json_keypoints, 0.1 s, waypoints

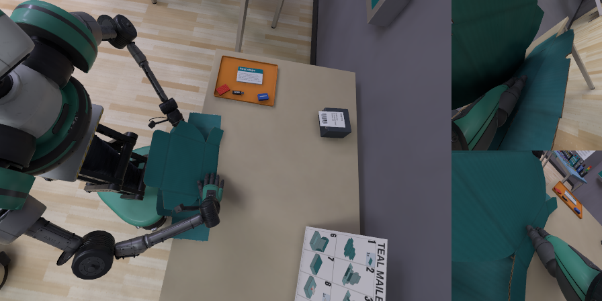R 497 -100 809, 2 -17 -98, -11 98 -17, 31, tips 57 104 74, 27 145 95, 4 153 102, -18 144 98, -40 121 88. L 362 124 736, 23 -23 -95, -67 67 -32, 30, tips 56 -104 75, 27 -143 97, 4 -154 101, -18 -144 97, -40 -123 85. Base. Camera 538 -208 1756, -1 33 -94, 98 17 5
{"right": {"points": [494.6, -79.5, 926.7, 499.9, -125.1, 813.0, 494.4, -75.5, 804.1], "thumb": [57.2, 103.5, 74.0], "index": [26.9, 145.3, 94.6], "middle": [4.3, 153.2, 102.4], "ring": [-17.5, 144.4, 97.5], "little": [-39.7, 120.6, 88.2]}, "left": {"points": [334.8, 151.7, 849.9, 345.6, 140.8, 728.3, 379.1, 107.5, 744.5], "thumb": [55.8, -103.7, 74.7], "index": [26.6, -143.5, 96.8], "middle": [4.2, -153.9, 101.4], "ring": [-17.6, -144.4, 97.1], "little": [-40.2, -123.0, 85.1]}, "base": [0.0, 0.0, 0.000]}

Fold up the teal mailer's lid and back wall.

{"right": {"points": [491.6, -76.3, 922.1, 498.1, -121.8, 809.8, 493.5, -86.9, 801.2], "thumb": [57.2, 102.8, 74.9], "index": [30.9, 126.8, 111.6], "little": [-40.3, 122.9, 85.1]}, "left": {"points": [337.3, 151.0, 843.5, 347.8, 139.0, 723.2, 372.2, 115.2, 732.9], "thumb": [54.9, -103.7, 74.8], "index": [26.8, -141.3, 99.2], "middle": [3.5, -142.7, 112.5], "ring": [-17.6, -140.9, 100.6], "little": [-39.7, -123.2, 85.2]}, "base": [0.5, 0.2, 0.000]}
